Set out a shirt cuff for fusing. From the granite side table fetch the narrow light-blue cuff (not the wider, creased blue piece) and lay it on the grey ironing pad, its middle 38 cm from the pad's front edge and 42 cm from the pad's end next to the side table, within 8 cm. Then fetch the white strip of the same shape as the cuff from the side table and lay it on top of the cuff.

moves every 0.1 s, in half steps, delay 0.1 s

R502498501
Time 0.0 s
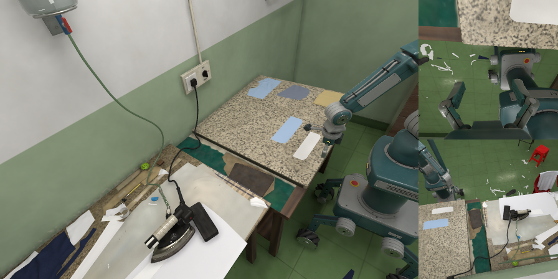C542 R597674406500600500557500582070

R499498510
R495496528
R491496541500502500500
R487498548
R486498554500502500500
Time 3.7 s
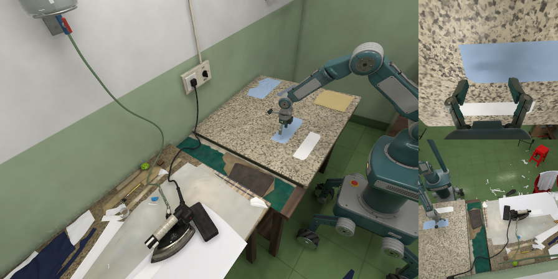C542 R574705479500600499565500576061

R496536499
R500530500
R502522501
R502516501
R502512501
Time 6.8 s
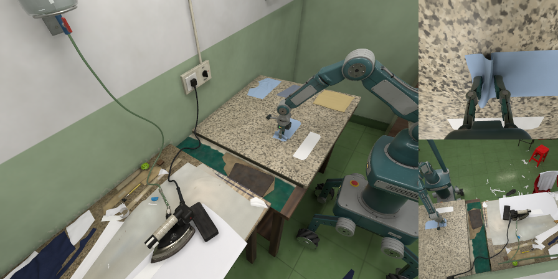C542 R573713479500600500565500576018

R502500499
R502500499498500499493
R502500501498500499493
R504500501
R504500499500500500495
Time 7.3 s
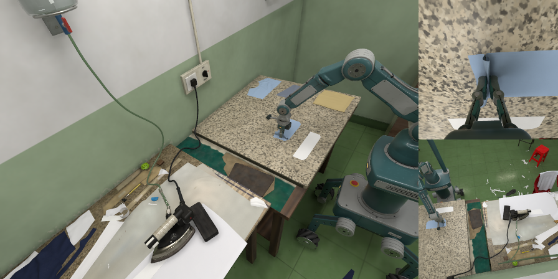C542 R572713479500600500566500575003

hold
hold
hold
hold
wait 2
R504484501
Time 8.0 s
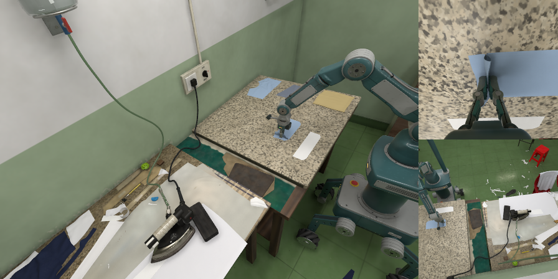C542 R573713479500600500566500575002

R505468503
R507454506
R507450506
R505444505
R505440505
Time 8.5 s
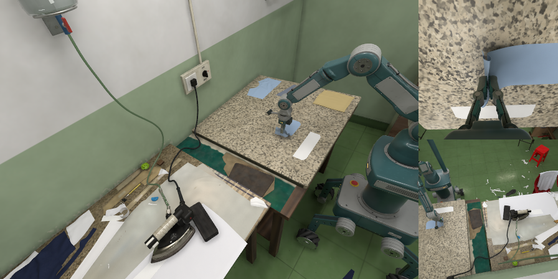C542 R574704480500600500566500575002

R507436506
R507432504
R505426503
R503424505
R503420505
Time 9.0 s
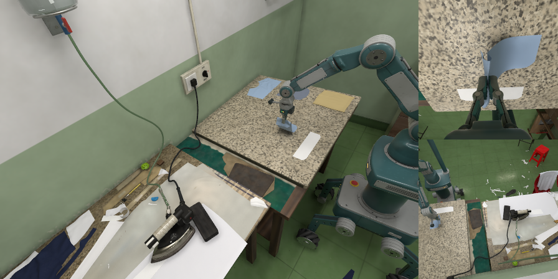C542 R574686481500600500566500575002

R503420503
R504416501
R504416501
R504416501
R502418501
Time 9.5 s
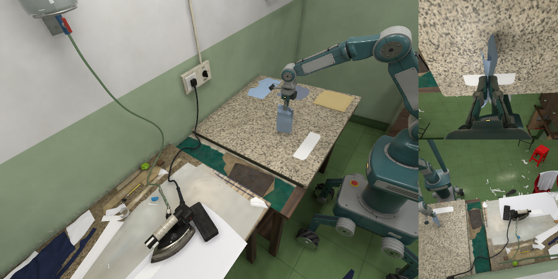C542 R575665482500600500566500575002

R500416500
R501420498
R501422498
R501426498
R501426498
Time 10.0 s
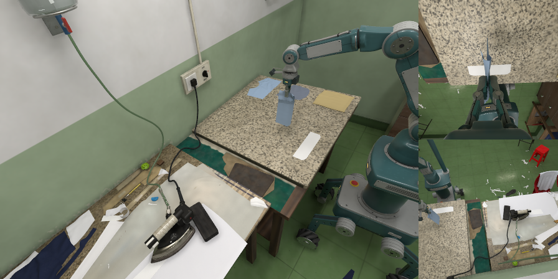C542 R574643482500600500566500575002

R502428499
R501434498
R501438498
R501444496
R501450496
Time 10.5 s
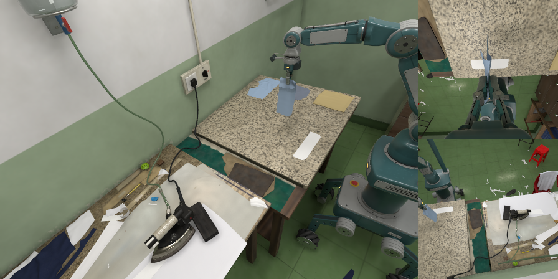C542 R574626481500600500566500575002

R501456498
R501462498
R502476499
hold
hold
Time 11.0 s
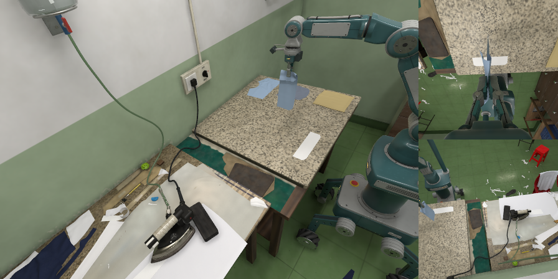C542 R574617480500600500566500575002

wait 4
R504498501
hold
hold
hold
B500501500
B500505500
B500511501
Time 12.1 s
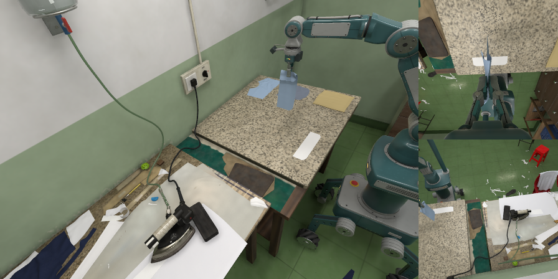C542 R574617481500600500566500575002

B501518501
B501524501
B501529501
B501534502
B501539502
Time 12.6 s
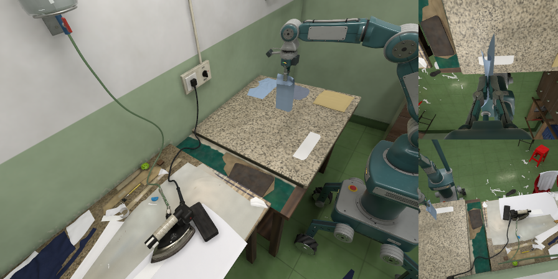C542 R566617471500600500565500576002

B501543503
B502548503
B502553503
B502557503
B501561503
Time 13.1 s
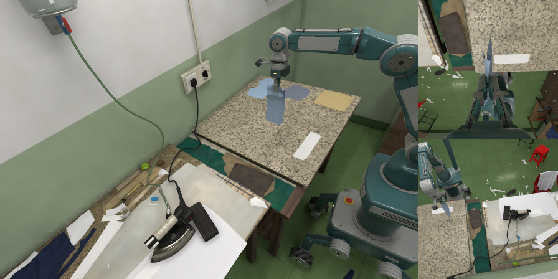C542 R550617449500600500565500576002

B502564504
B502566504
B502568504
B502571504
B502573504
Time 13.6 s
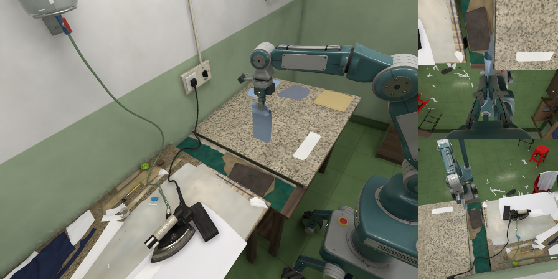C542 R529617418500600500563500577002

B502573504
B502574504
B503575504
B503575504
B502573504
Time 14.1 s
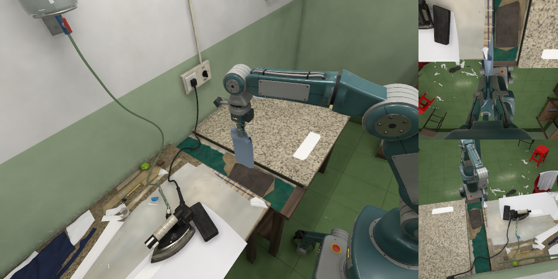C542 R505617383500600500562500578002

B502572504
B502570504
B502567504
B502565504
B502562503
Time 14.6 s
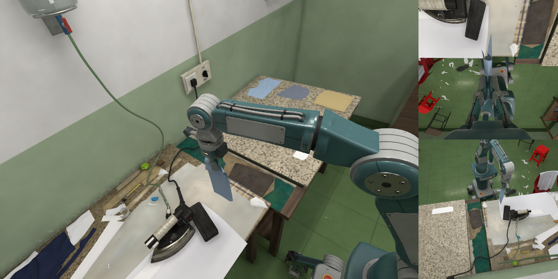C542 R482617349500600500561500579002

B502559503
B501555503
B501551503
B501546503
B502541502
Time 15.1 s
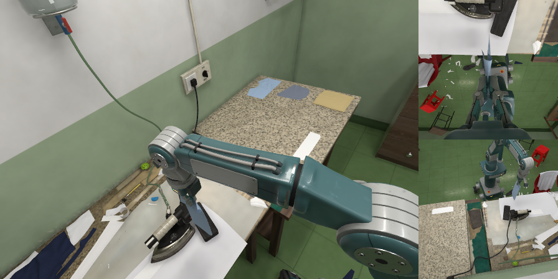C542 R465617322500600500560500580002

B502536502
B501530502
B500524502
B500519501
B501514500
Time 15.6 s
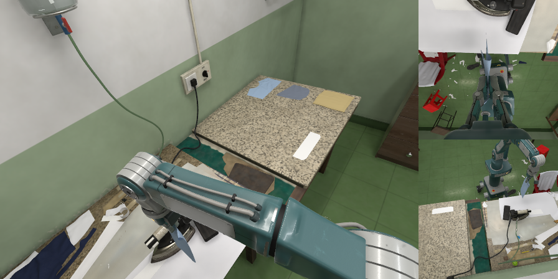C542 R455617307500600500560500580002

B501508500
hold
hold
hold
hold
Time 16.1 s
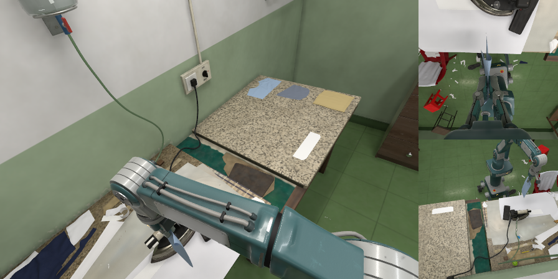C542 R454617305500600500560500580002

hold
hold
hold
hold
hold
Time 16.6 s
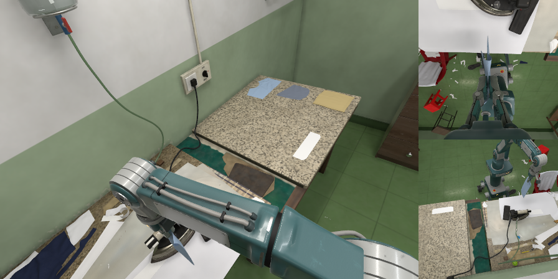C542 R454617305500600500560500580002

hold
hold
hold
hold
hold
